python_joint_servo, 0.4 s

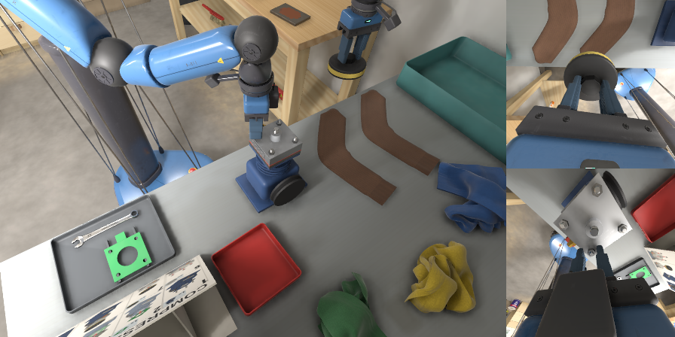R joints -18 34 80 0 -113 -14, 593 -51 1082, 0 0 -100, 53 -85 0, 23. L joints 8 49 56 0 -105 135, 689 298 1107, 0 0 -100, -60 -80 0, 36. Torso joints 829. Base. Camera 827 -452 1589, -29 49 -82, 86 51 0
right.servo_j([-0.310, 0.589, 1.394, 0.001, -1.981, -0.252])
right.gripper.move(0.023)
left.servo_j([0.136, 0.854, 0.985, 0.003, -1.838, 2.357])
left.gripper.move(0.036)
torso.move(0.829)
base.move(0.000, 0.000, 0.000)

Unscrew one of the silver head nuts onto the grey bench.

right.servo_j([-0.311, 0.591, 1.392, -0.002, -1.981, 0.701])
left.servo_j([0.136, 0.853, 0.987, 0.003, -1.840, 2.357])
left.gripper.move(0.000)
